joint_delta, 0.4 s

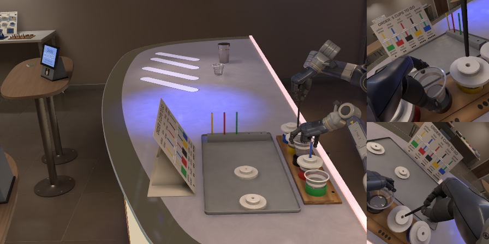R joints 43 99 -55 115 76 -98 59, 439 -115 274, 7 2 -100, 98 17 7, 0, tips 15 38 124, 16 56 125, 7 45 64, -10 42 58, -21 41 52. L joints 29 49 -72 124 19 -88 63, 440 -3 119, 17 -32 -93, -97 13 -22, 85, tips 15 3 125, 24 -101 126, 6 -94 126, -10 -42 57, -22 -42 52. Torso joints 622. Base. Camera 905 1629 917, 2 -92 -39, -100 -1 -4

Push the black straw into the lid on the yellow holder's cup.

R501494494505494503502500t501507498i501493498m500500500r500499501l500500500 L507490489499490509497482t500495500i501505500m500503500r500500500l500500500 B500500500
